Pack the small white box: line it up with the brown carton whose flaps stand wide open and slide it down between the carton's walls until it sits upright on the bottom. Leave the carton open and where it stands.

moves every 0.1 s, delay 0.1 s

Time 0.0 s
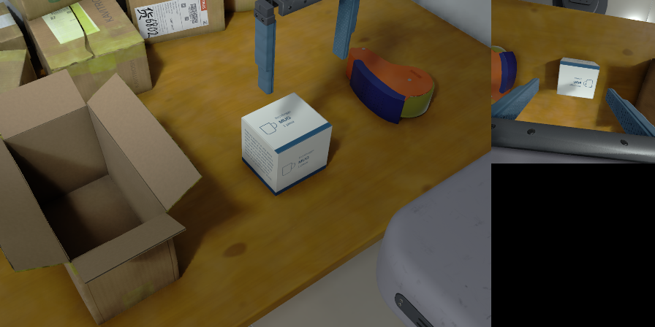C549 R521630409501600500419501441128e559517359

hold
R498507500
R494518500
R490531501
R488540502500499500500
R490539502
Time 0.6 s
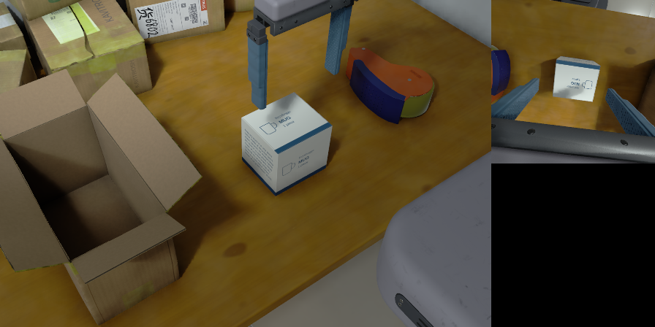C549 R518640409501600500419501441128e556520362

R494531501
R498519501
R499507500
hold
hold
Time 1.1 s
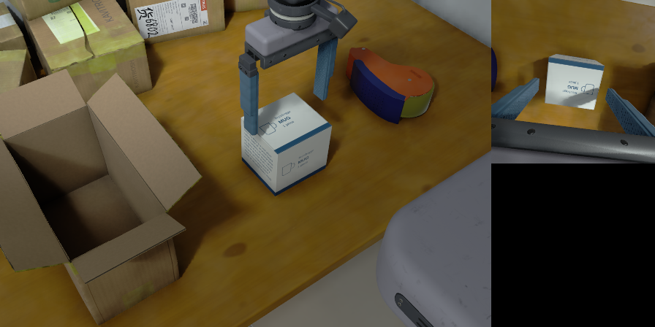C549 R516651410501600500419501441128e549526369

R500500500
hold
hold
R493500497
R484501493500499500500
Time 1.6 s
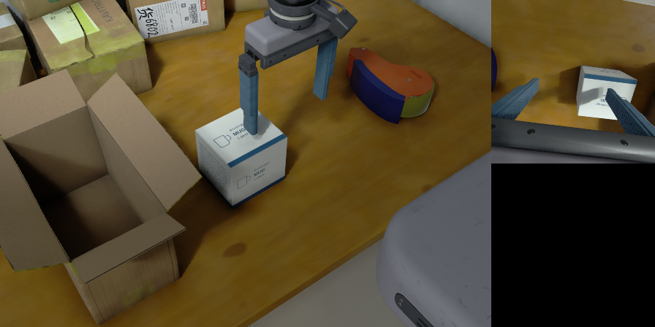C549 R516651410501600500419501441128e549526369

R475502490
R471502490500498500500
R475502491
R483502494
R492501497
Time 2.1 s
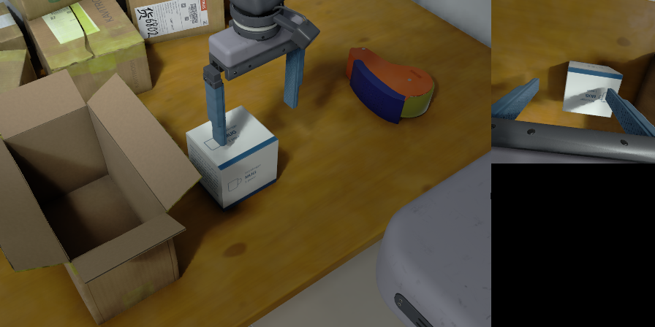C549 R503652405501600500421501439128e543528367

hold
hold
hold
R492500497
R484501494
R481501493
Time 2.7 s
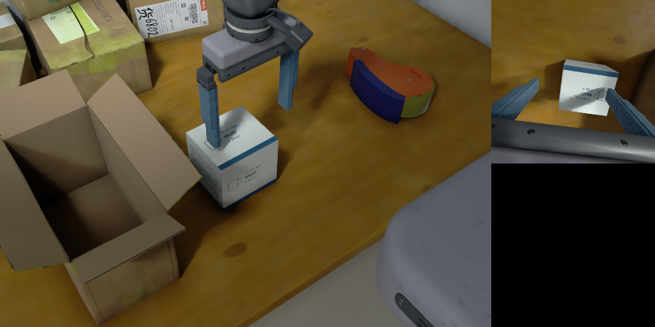C549 R501652404500600500421501439128e541529366

R483501494
R491500497
hold
hold
hold
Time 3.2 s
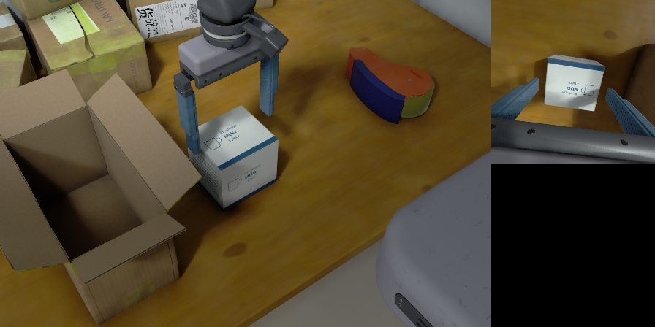C549 R494653401501600500421501439128e538531365

R499510500
R499521500
R500529500
R500530501
R500525500
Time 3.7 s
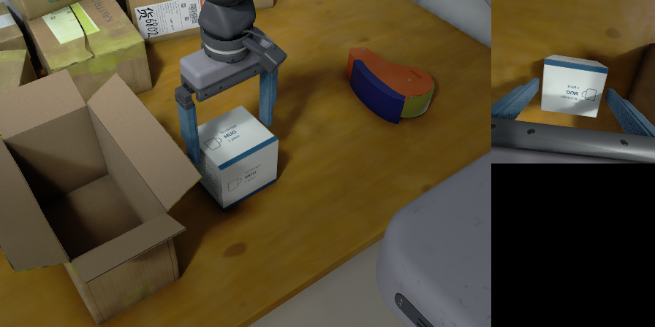C549 R494660401501600500421501439128e535535368

R500518500
R500512499
R501508499
hold
hold
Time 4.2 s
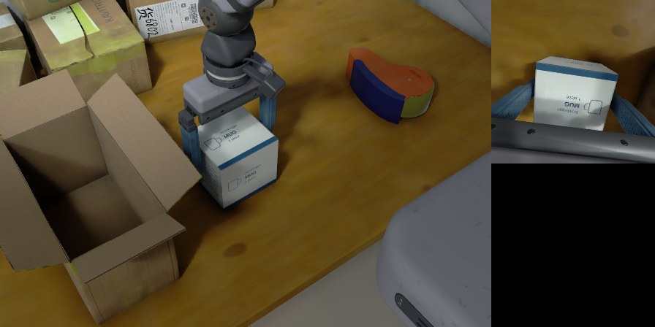C549 R494670401501600500421501439128e532540371

hold
R500500500500500500479
R500501500
hold
R500501500500500500496
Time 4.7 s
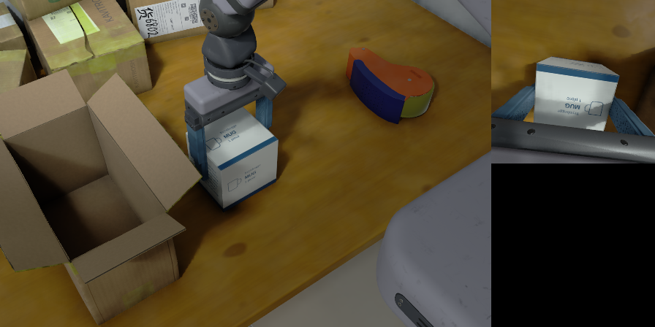C549 R494670401501600500421501439109e532540371

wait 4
R500489500
R500476501500499500500
R498465501500493500500
R499460501500487500500
R498459501500484500500
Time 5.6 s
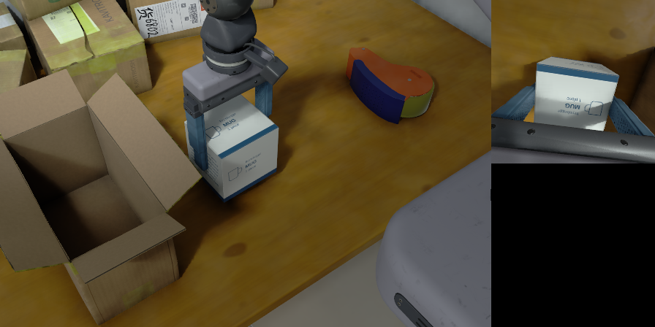C549 R494662401501600500424501436109e535535368

R498461500500485500500
R497467499500487500500
R498476499500490500500
R499488499
hold
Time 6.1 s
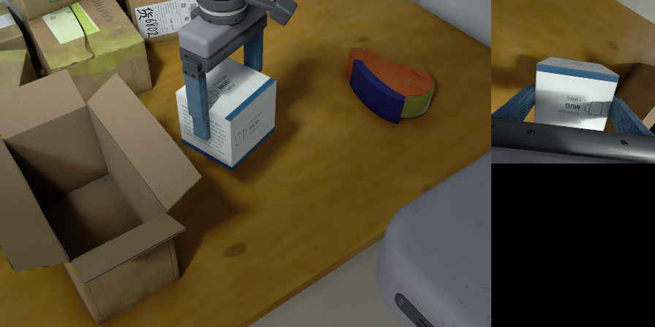C549 R493643401501600500442501418109e541527363

R500499500500500500500
hold
R500497500500499500500
R500488499500496500500
R499477497500491500500
R497466496500486500500
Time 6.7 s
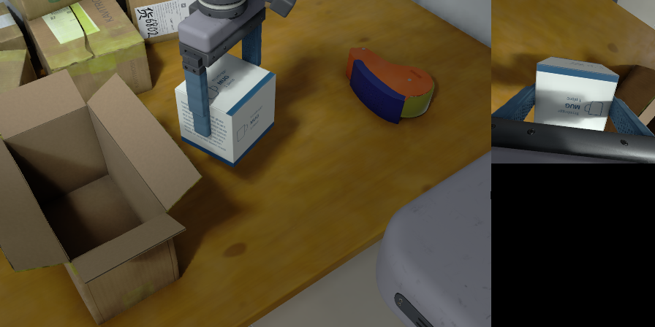C549 R493641401501600500445501416109e542526362

R495459496500483500500
R493455495500481500500
R491456493500481500500
R487458491500481500500
R483462488500481500500
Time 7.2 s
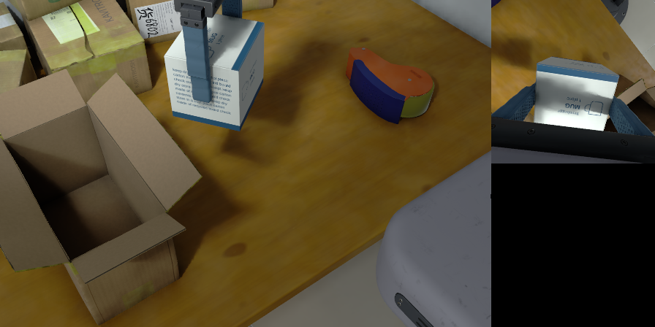C549 R490620398500600501474501403109e547521356

R476470483500481500500
R470480480500481500500
R465492477500481500500
R463502476500482500500
R463511475500482501500
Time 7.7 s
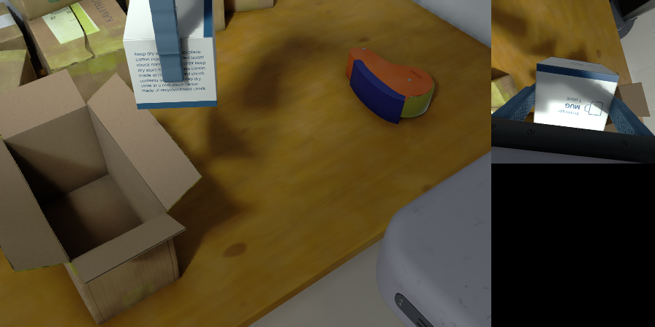C549 R477606389501600501511501401109e542522352

R465517477500481501500
R467520478500481501500
R467522479499481500500
R467522479499481500500
R468523480500483501500
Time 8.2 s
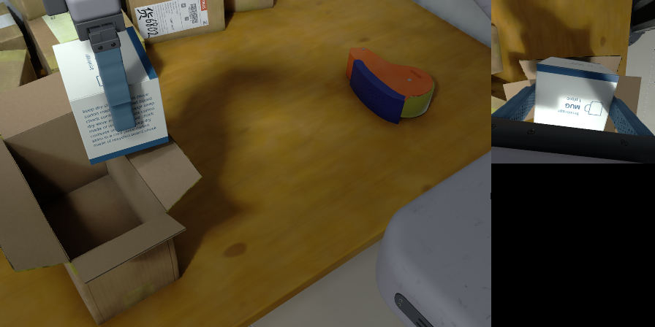C549 R458616376501600501545500411109e528532350

R474519483500490501500
R481513487
R490506494500500501500
R497501499
hold
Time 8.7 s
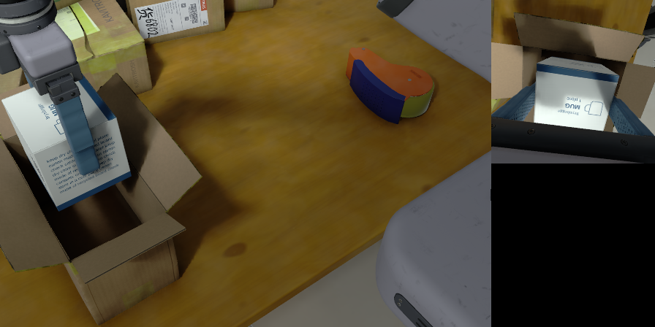C549 R446625368500600501559500419109e518543348

hold
R499508500
R498518500
R499528500
R500533500
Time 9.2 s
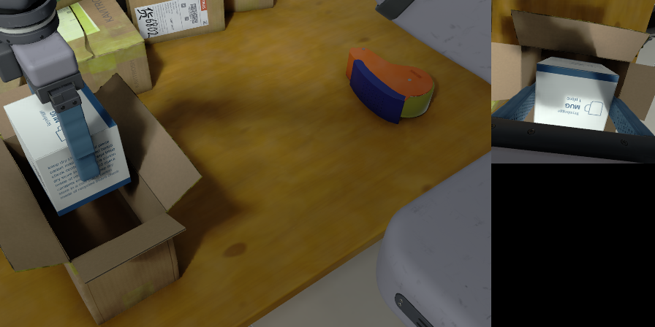C549 R445629368500600500559500419109e518544349

R501537499
R500537499
R501537499
R501536500
R501536500
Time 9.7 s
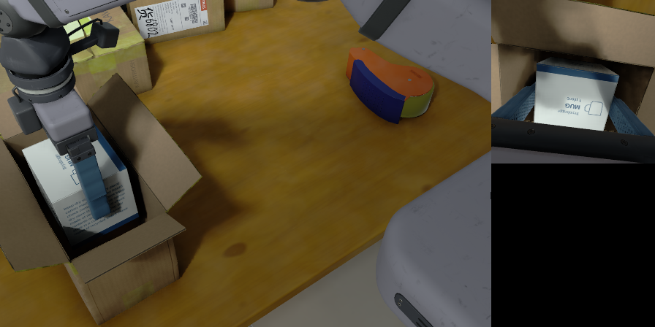C549 R445649368500600500559500419109e514551349

R500533501
R499527501
R498521501
R499515500
R500510499
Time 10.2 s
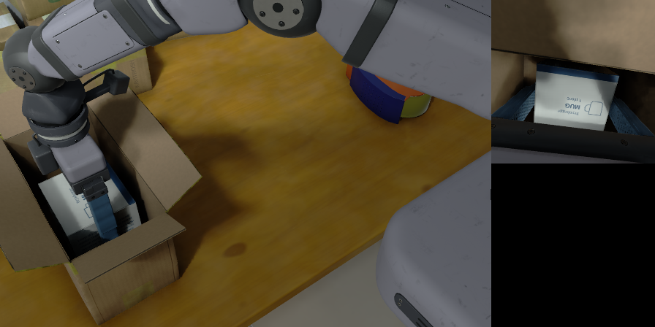C549 R445666368500600500559500419109e510560350

R500504499
hold
hold
R501502500500500500514
R501502500500500500513
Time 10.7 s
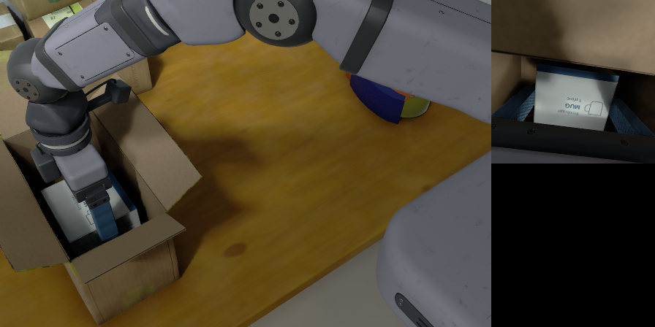C549 R445668368500600500559501419109e510562351

R500501500
hold
R500492500
R500480500
R500466500
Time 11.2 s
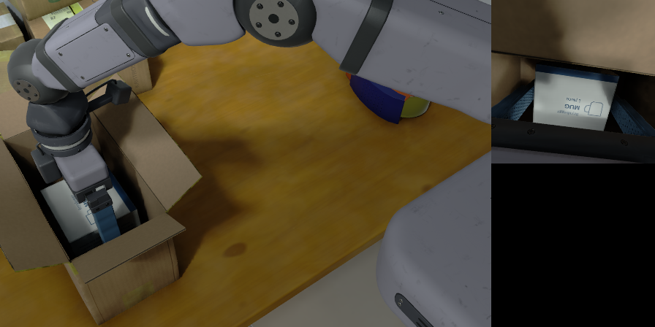C549 R445668368500600500559501419122e510561350

R500454499
R500448499
R500447500
R500448501
R500449501
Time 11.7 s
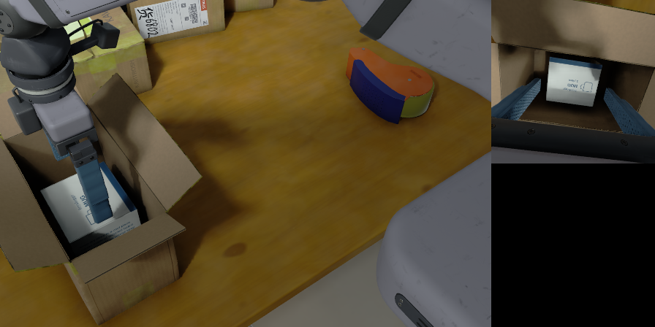C549 R445644368499600501559501419122e515549349

R499454501
R500463500
R500476500
R500490500
R500498500
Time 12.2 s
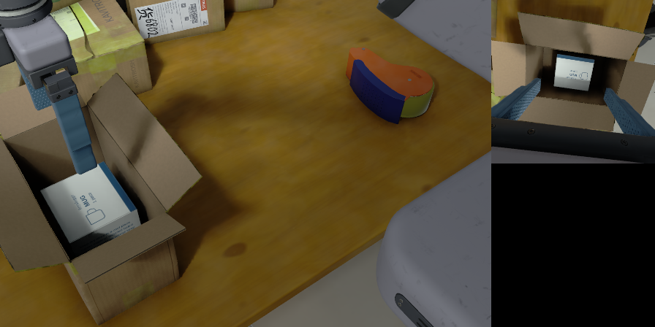C549 R445622368499600501559501419122e518543348

hold
hold
hold
hold
hold
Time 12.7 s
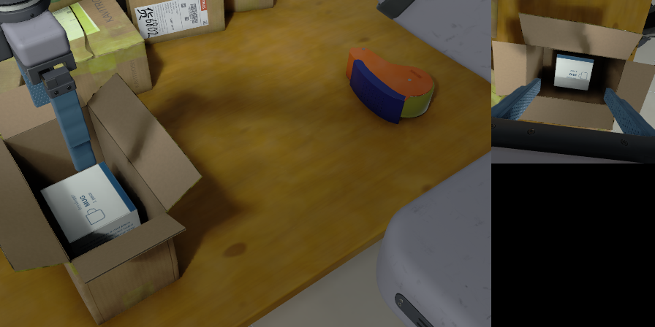C549 R445621368500600500559501419122e518543348

hold
hold
hold
hold
hold
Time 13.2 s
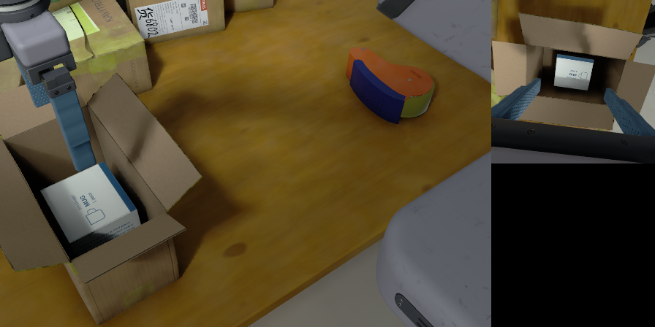C549 R445621368500600500559501419122e518544348

done
